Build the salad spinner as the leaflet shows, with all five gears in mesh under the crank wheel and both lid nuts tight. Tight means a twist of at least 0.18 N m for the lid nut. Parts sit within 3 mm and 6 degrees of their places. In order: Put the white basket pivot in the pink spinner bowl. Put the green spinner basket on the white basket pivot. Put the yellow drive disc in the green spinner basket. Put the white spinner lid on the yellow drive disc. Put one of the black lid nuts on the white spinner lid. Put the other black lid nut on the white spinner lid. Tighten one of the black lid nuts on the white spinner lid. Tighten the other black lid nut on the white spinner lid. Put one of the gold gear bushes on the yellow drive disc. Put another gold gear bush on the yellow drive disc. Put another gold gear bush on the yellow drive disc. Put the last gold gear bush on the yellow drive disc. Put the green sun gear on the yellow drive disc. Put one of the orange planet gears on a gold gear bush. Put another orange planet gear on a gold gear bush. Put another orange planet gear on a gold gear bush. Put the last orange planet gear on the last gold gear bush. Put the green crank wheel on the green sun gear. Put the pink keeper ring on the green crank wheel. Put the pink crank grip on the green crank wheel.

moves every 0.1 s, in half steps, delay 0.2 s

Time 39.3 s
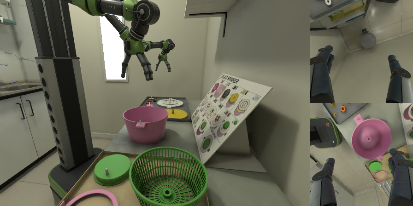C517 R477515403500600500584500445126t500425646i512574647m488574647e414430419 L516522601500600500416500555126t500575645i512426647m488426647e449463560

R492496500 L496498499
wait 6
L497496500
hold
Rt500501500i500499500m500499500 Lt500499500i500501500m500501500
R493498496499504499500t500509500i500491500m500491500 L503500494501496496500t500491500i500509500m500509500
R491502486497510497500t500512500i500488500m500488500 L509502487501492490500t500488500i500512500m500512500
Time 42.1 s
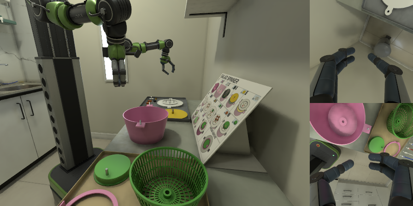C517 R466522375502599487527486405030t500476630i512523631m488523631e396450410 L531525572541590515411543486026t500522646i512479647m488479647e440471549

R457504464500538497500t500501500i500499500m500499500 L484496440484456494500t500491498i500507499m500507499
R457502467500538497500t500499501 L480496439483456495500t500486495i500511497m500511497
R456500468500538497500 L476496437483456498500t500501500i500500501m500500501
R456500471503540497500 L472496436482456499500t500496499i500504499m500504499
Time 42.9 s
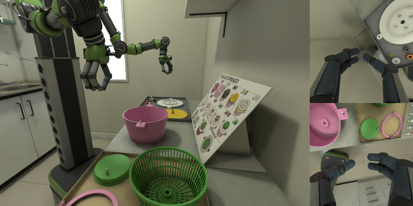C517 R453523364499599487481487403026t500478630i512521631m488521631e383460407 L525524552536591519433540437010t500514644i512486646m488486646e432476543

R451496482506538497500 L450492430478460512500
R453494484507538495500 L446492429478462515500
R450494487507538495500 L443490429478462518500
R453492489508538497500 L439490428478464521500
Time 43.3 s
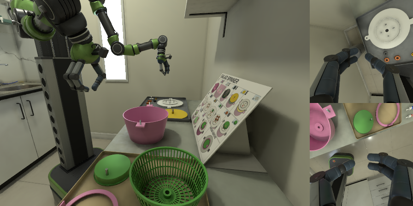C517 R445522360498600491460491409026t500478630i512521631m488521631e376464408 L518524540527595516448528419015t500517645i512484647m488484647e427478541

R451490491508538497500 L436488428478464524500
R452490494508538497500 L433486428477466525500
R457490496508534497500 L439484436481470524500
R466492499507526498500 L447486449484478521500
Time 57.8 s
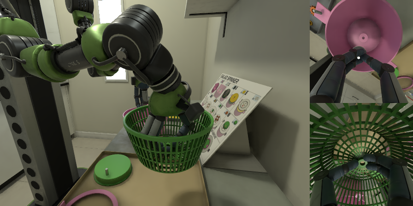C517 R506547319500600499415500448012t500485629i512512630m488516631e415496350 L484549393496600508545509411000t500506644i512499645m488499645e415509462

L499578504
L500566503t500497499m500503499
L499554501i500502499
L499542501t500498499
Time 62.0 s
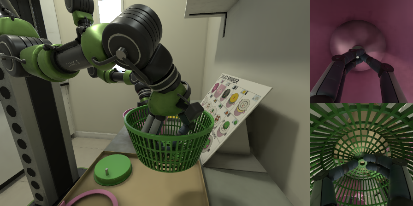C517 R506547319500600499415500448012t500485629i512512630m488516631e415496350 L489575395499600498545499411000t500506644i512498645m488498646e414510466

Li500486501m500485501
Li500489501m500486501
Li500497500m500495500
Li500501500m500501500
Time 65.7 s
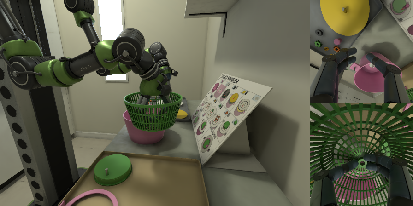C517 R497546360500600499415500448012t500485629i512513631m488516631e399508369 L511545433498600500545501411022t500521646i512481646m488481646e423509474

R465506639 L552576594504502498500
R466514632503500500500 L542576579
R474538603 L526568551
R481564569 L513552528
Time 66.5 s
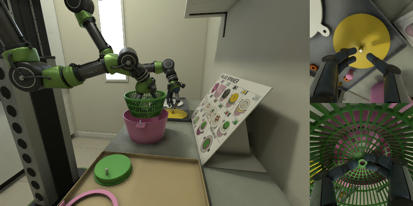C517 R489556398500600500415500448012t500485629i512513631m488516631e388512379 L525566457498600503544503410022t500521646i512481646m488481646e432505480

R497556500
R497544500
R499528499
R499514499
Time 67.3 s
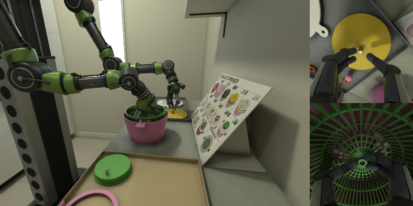C517 R489572398500600500415500448012t500485629i512513631m488516631e387512379 L525567457498600503544504410022t500521646i512481646m488481646e432505480

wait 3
L497498497
hold
Ri500497499
hold
hold
R499502499
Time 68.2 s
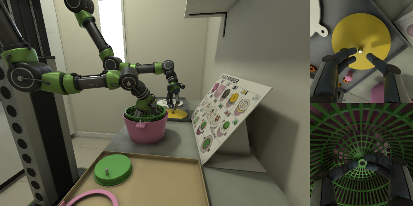C517 R489572398500600500415500448012t500485629i512512631m488516631e387512379 L525567457498600503544504410022t500521646i512481646m488481646e432505480

R499506499
R497510497
R497512497
R497512497
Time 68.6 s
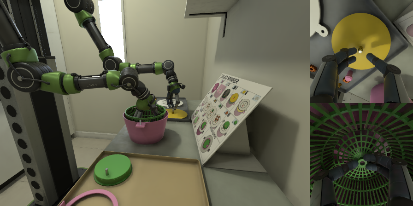C517 R489572398500600500415500448012t500485629i512512630m488516631e387512379 L525567457498600503544504410022t500521646i512481646m488481646e432505480

R499512499
R499514501
R499498501
hold
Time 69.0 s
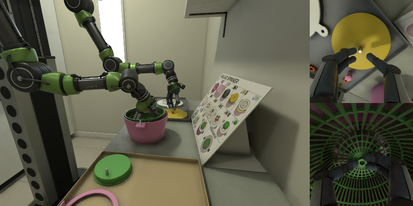C517 R489574397500600500415500448012t500485629i512512630m488516630e388512379 L525567457498600503544504410022t500521646i512481646m488481646e432505480

hold
hold
hold
hold
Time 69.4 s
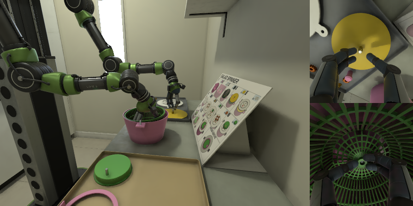C517 R489574398500600500415500448012t500485629i512512630m488516630e388512379 L525567457498600503544504410022t500521646i512481646m488481646e432505480

hold
hold
hold
R497500500
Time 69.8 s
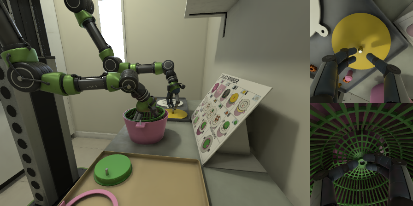C517 R489574398500600500415500448012t500485629i512512630m488516630e388512379 L525567457498600503544504410022t500521646i512481646m488481646e432505480

R497504500
R497506500
R497506500
R499504501
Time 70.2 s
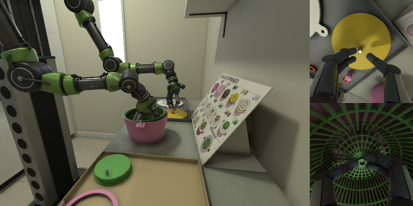C517 R489574398500600500415500448012t500485629i512512630m488516630e388512379 L525567457498600503544504410022t500521646i512481646m488481646e432505480

R499504501
R499506501
R497506500
hold
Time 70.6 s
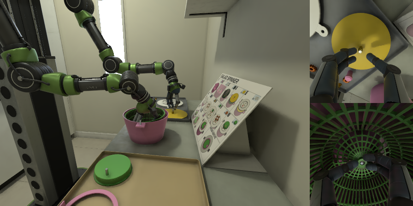C517 R489576398500600500415500448012t500485629i512512630m488516630e388512379 L525567457498600503544504410022t500521646i512481646m488481646e432505480

hold
R499502501
hold
R499502501
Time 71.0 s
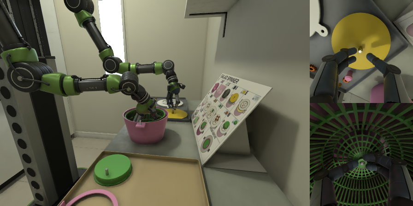C517 R489576397500600500415500448012t500485629i512512630m488516630e388512379 L525567457498600503544504410022t500521646i512481646m488481646e432505480

R499502501
hold
R497502503t500505498i500497498m500494498
R497502503
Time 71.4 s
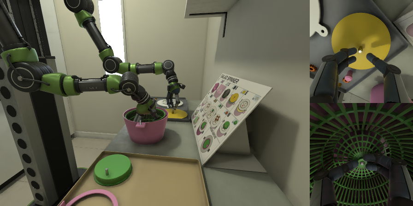C517 R489577397500600500415500448012t500485629i512512630m488516630e388512379 L525567457498600503544504410022t500521646i512481646m488481646e432505480

hold
R497502500
R497502500
hold
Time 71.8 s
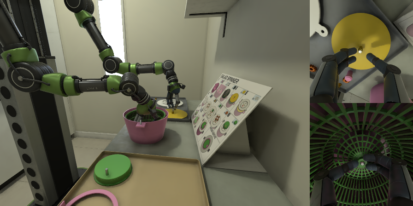C517 R489577398500600500415500448011t500485629i512512630m488516631e388512379 L525567457498600503544504410022t500521646i512481646m488481646e432505480

R497502500
hold
R497502500
R497502500
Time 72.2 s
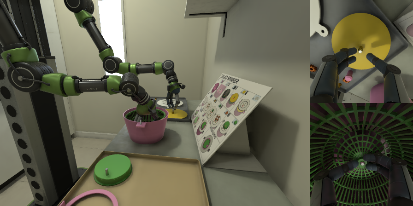C517 R489578398500600500415500448011t500485629i512512630m488516630e388512379 L525567457498600503544504410022t500521646i512481646m488481646e432505480

hold
R497500500
hold
R494498500
R496496502
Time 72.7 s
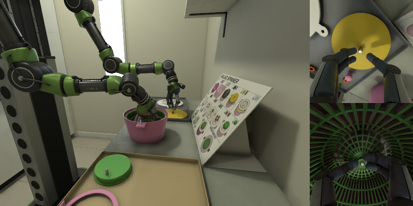C517 R489578398500600500415500448011t500485629i512512630m488516630e388512379 L525567457498600503544504410022t500521646i512481646m488481646e432505480

R497498503
R500500503
R499502501
R497504500500500500500
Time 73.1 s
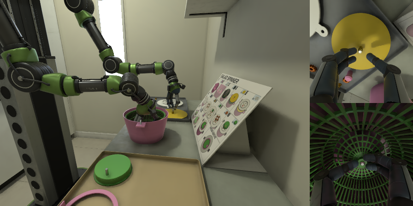C517 R489578398500600500415500448011t500485629i512512630m488516631e388512379 L525567457498600503544504410022t500521646i512481646m488481646e432505480

hold
R496504499
R496506499
hold
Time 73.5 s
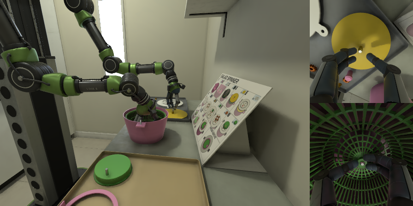C517 R489578398500600500415500448011t500485629i512512630m488516631e388512379 L525567457498600503544504410022t500521646i512481646m488481646e432505480

R497504500
hold
R497502500499500501500
R499502499500500503500
hold
R497504500
R499502501
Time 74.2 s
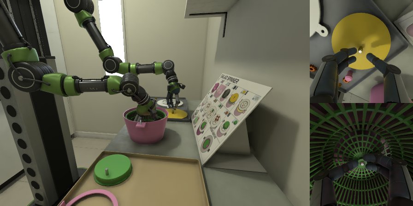C517 R489578398499600500415499448012t500485629i512512630m488516630e388512379 L525567457498600503544504410022t500521646i512481646m488481646e432505480

R501500501
R501500499
R501498499
R500496497
hold
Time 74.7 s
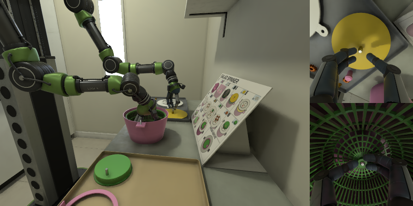C517 R489578398498600500415499448012t500485629i512512630m488516631e389512379 L525567457498600503544504410022t500521646i512481646m488481646e432505480

R497496497
R494496497
R494498497
R496502499
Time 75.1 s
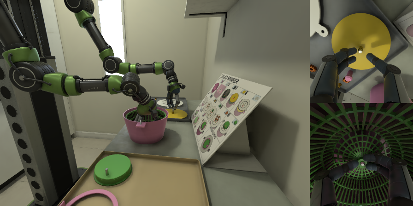C517 R489577397498600500415499448011t500485629i512512630m488516631e389512379 L525567457498600503544504410022t500521646i512481646m488481646e432505480

R497504500
R497506500
hold
R499504501
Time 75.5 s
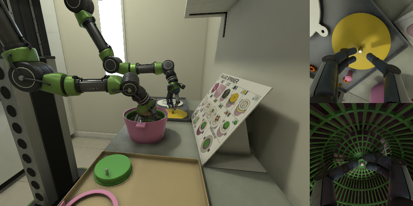C517 R489578397499600500415499448011t500485629i512511630m488516631e389512379 L525567457498600503544503410022t500521646i512481646m488481646e432505480

R497502500
R494500503
hold
R494498503
R496498504
R494498503
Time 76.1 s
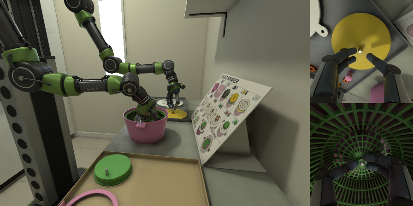C517 R488578397498600500415499448011t500485629i512511630m488516631e389512379 L525567457498600503544504410022t500521646i512481646m488481646e432505480

R496496504
R499496501
R500500500
R500502500
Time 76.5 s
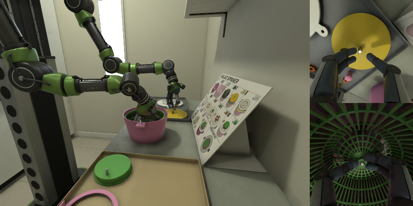C517 R488577398498600500415499448011t500485629i512512630m488516631e388512379 L525567457498600503544504410022t500521646i512481646m488481646e432505480

R499504499
R499506499
Rt500505497i500498499
R499504501
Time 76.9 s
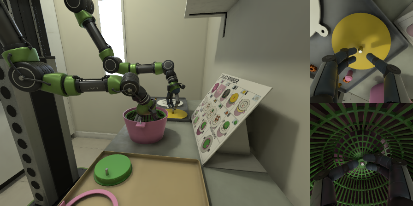C517 R488578398498600500415499448011t500485629i512511630m488516631e389512379 L525567457498600503544504410022t500521646i512481646m488481646e432505480

R500500503
R501500501
hold
R503498500
R500498500
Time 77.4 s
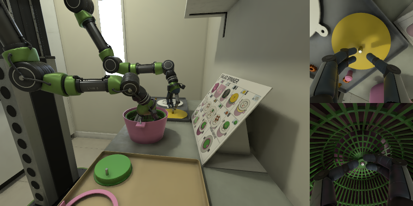C517 R489578398498600500415499448011t500486629i512512630m488516631e389512379 L525567457498600503544504410022t500521646i512481646m488481646e432505480

R497498500
R497500500
R497502500
R497504500
hold
R500504500
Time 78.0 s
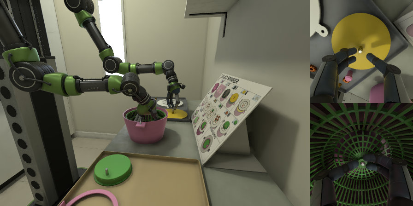C517 R489578398498600500415499448011t500486628i512512630m488516631e389512379 L525567457498600503544504410022t500521646i512481646m488481646e432505480

R503502500
R504500498
R501498499
R503496497
hold
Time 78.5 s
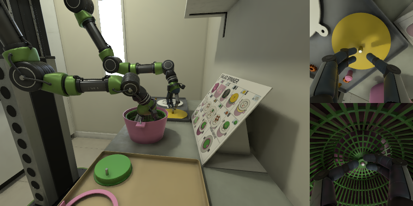C517 R489578398498600500415499448011t500486628i512512630m488517631e389512379 L525567457498600503544503410022t500521646i512481646m488481646e432505480

R500498497
R499500499
R499502499t500504498m500492496
hold
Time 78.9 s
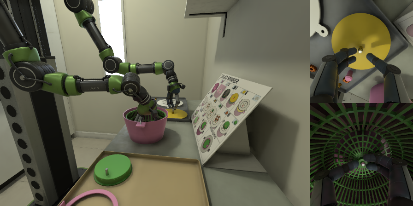C517 R489578398498600500415499448011t500486628i512512630m488517631e389512379 L525567457498600503544504410022t500521646i512481646m488481646e432505480

R499504499
R500504497
R501502496
R498498496
R497500497
hold
R496502499
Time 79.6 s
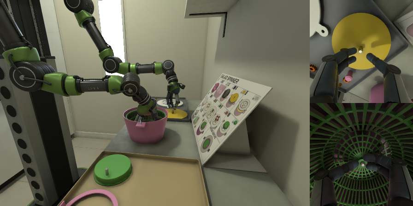C517 R489578397498600500415499448011t500486628i512512630m488516631e389512379 L525567457498600503544503410022t500521646i512481646m488481646e432505480

R496504499
hold
R497502497
R495500493
R494500495
R493498496
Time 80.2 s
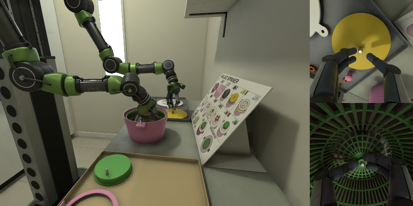C517 R489578397499600500415499448011t500486628i512511630m488516631e389512379 L525567457498600503544503410022t500521646i512481646m488481646e432505480

R497498497i500499500
R499500499
R499504499
hold
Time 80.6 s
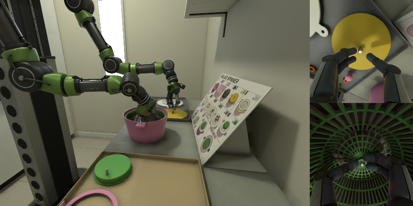C517 R489578397499600500415499448011t500486628i512511630m488516631e389512379 L525567457498600503544503410022t500521646i512481646m488481646e432505480

R499506499
hold
R494502497
R491500498
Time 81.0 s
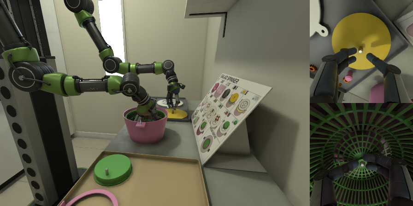C517 R489578397499600500415499448011t500486628i512511630m488516630e389512379 L525567457498600503544503410022t500521646i512481646m488481646e432505480

R493500499
R493498502
R493498499
R496500499
R497502497
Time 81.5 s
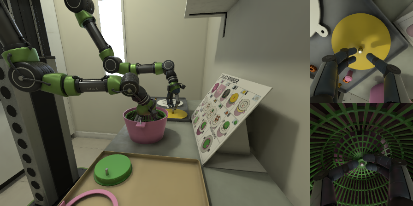C517 R488578397499600500415499448011t500485628i512511630m488516631e388512379 L525567457498600503544504410022t500521646i512481646m488481646e432505480

R499504499
R497506497
R496506499
R496502502
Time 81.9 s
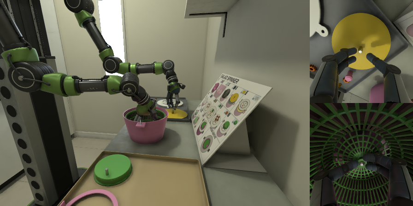C517 R488578397498600500415499448011t500485628i512511630m488516630e388512379 L525567457498600503544503410022t500521646i512481646m488481646e432505480

R494500503
hold
R496500504
R497498506
R495498506
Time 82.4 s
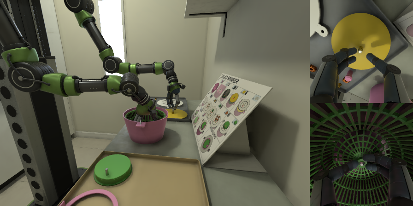C517 R488578397499600500415499448011t500485628i512511630m488515630e388512379 L525567457498600503544504410022t500521646i512481646m488481646e432505480

R497496506
R499496501
R500500500
R500502497
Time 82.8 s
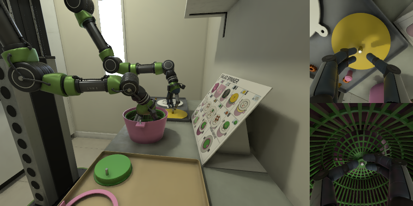C517 R488577398498600500415499448011t500486628i512512630m488516631e388512379 L525567457498600503544504410022t500521646i512481646m488481646e432505480

R499504499
R499504499
hold
R500504500
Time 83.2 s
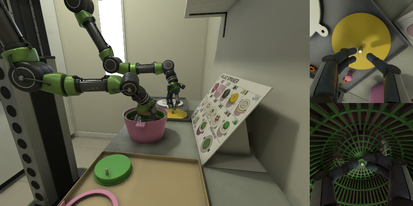C517 R488578398498600500415499448011t500486628i512512630m488516630e388512379 L525567457498600503544503410022t500521646i512481646m488481646e432505480

R503502503
R504500501
hold
R503498500t500503499i500497499
R500498500
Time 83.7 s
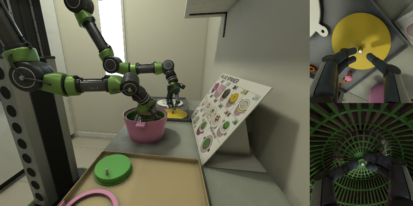C517 R489578398498600500415499448011t500486628i512512630m488516630e389512380 L525567457498600503544504410022t500521646i512481646m488481646e432505480

R497500500
hold
R497502500
hold
R500504500
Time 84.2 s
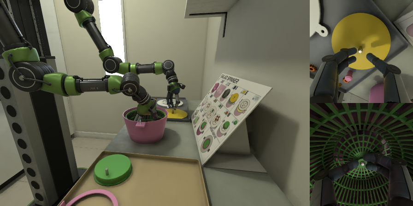C517 R489578398499600500415499448011t500486629i512512630m488516631e389512379 L525567457498600503544504410022t500521646i512481646m488481646e432505480

R504502501
R504500501
R500500500
R499500499
R497502497
hold
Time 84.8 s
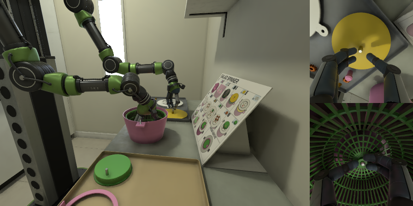C517 R489578398498600500415499448011t500486629i512512630m488516630e389512380 L525567457499600503544504410022t500521646i512481646m488481646e432505480

R497504500
R499504499
R501500499
R506500497
hold
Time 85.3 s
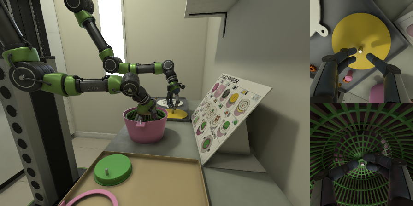C517 R489578398499600500415499448011t500485629i512511630m488516630e389512379 L525567457498600503544503410022t500521646i512481646m488481646e432505480

R504498496
R499498499
hold
R496500499
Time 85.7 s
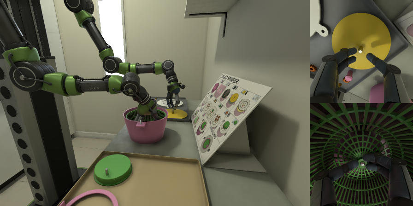C517 R489578398498600500415499448011t500485629i512511630m488516631e390512379 L525567457498600503544503410022t500521646i512481646m488481646e432505480

R496502499
R497504500
R499504499
R501504499
R503502497
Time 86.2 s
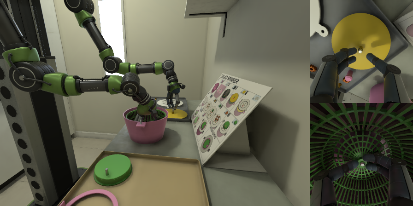C517 R489578398499600500415499448011t500485629i512511630m488516630e389512379 L525567457498600503544504410022t500521646i512481646m488481646e432505480

R503498494
R500500497
R499500499
R497502500
